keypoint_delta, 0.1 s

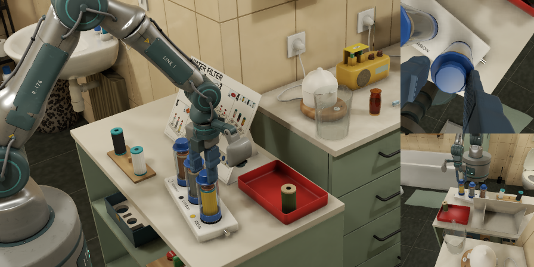R -58 875 1283, 0 100 0, 68 0 -74, 48. Base. Camera 1838, -5 50 86, 100 10 0

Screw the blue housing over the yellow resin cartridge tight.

R507498505483500475517501524 B500500500
